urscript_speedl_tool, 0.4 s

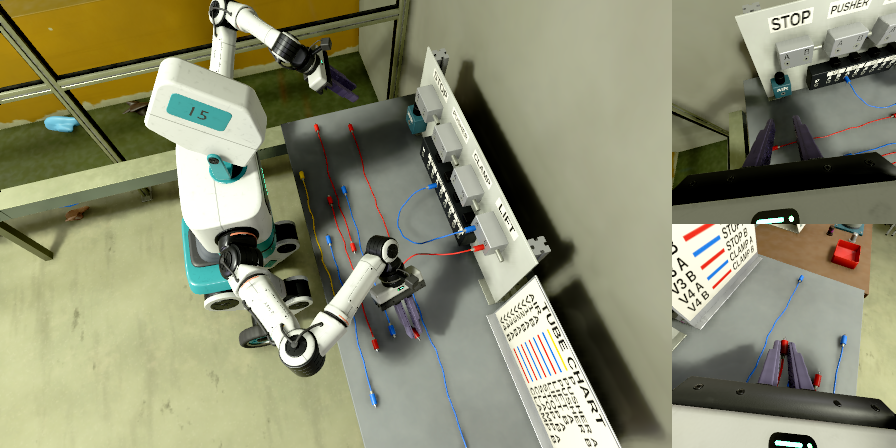R 164 1159 259, 34 74 -58, -87 0 -50, 14. L 14 1008 937, 66 74 8, 13 0 -99, 34. Base. Camera 2109, -3 90 44, 100 3 0

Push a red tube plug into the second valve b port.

speedl(in_tool([0.003, -0.023, -0.060, 0.10, 0.00, -0.11]), a=5) # right
rq_move(255) # right
speedl(in_tool([0.000, 0.000, 0.000, 0.00, 0.00, 0.00]), a=5) # left
rq_move(187) # left
set_base([0.000, 0.000, 0.000])
